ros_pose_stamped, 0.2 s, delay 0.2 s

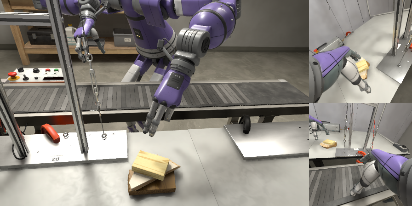R 429 109 163, -5 38 -92, 97 24 4, 96, tips 15 -10 124, 24 103 125, 7 103 126, -10 40 66. L 551 512 126, 9 -18 -98, -94 -33 -3, 96, tips 15 9 124, 23 -103 125, 6 -103 126, -10 -40 66. Camera 910 754 472, -68 -47 -57, -60 79 6
right_pose: {position: {x: 0.4288, y: 0.1090, z: 0.1625}, orientation: {x: -0.602, y: -0.774, z: -0.137, w: 0.139}}
right_gripper: {position: 0.0960}
right_thumb: {thumb_x: 0.0153, thumb_y: -0.0099, thumb_z: 0.1237}
right_index: {index_x: 0.0236, index_y: 0.1027, index_z: 0.1253}
right_middle: {middle_x: 0.0067, middle_y: 0.1031, middle_z: 0.1257}
right_ring: {ring_x: -0.0101, ring_y: 0.0400, ring_z: 0.0659}
left_pose: {position: {x: 0.5515, y: 0.5116, z: 0.1263}, orientation: {x: 0.810, y: -0.577, z: 0.092, w: 0.048}}
left_gripper: {position: 0.0960}
left_thumb: {thumb_x: 0.0151, thumb_y: 0.0093, thumb_z: 0.1237}
left_index: {index_x: 0.0234, index_y: -0.1029, index_z: 0.1250}
left_middle: {middle_x: 0.0059, middle_y: -0.1034, middle_z: 0.1255}
left_ring: {ring_x: -0.0099, ring_y: -0.0399, ring_z: 0.0656}

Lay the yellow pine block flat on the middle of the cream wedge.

right_pose: {position: {x: 0.4288, y: 0.1092, z: 0.1625}, orientation: {x: -0.603, y: -0.774, z: -0.137, w: 0.139}}
right_thumb: {thumb_x: 0.0153, thumb_y: -0.0100, thumb_z: 0.1241}
right_index: {index_x: 0.0233, index_y: 0.1023, index_z: 0.1256}
right_middle: {middle_x: 0.0067, middle_y: 0.1037, middle_z: 0.1256}
right_ring: {ring_x: -0.0101, ring_y: 0.0400, ring_z: 0.0660}
left_pose: {position: {x: 0.5295, y: 0.4951, z: 0.1410}, orientation: {x: 0.810, y: -0.578, z: 0.090, w: 0.052}}
left_thumb: {thumb_x: 0.0147, thumb_y: 0.0127, thumb_z: 0.1230}
left_index: {index_x: 0.0234, index_y: -0.1062, index_z: 0.1244}
left_middle: {middle_x: 0.0059, middle_y: -0.1065, middle_z: 0.1255}
left_ring: {ring_x: -0.0099, ring_y: -0.0398, ring_z: 0.0656}
